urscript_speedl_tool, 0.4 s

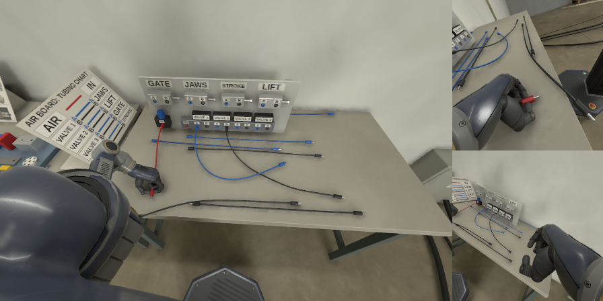R 574 243 50, -40 90 19, -13 -26 96, 10, tips 17 29 106, 18 64 108, 6 44 74, -10 40 66, -21 39 59. L -297 668 330, 6 93 -35, -99 0 -16, 2, tips 18 -34 105, 19 -58 106, 7 -43 73, -10 -40 65, -21 -39 59. Base. Head 24 50. Camera 1513, 0 77 64, 100 0 0

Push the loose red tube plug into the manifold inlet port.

speedl(in_tool([0.001, 0.001, 0.000, 0.00, 0.00, 0.00]), a=5) # right
rq_move(230) # right
set_thumb([0.000, 0.000, 0.000]) # right
set_index([0.000, 0.000, 0.000]) # right
set_middle([0.000, 0.000, 0.000]) # right
set_ring([0.000, 0.000, 0.000]) # right
set_little([0.000, 0.000, 0.000]) # right
speedl(in_tool([0.020, -0.003, -0.069, 0.05, 0.21, -0.10]), a=5) # left
rq_move(255) # left
set_thumb([-0.001, 0.011, 0.009]) # left
set_index([-0.002, -0.009, 0.011]) # left
set_middle([0.000, 0.000, -0.007]) # left
set_ring([0.000, 0.000, -0.006]) # left
set_little([0.001, 0.000, -0.005]) # left
set_base([0.000, 0.000, 0.000])
set_head([0.00, 0.00])
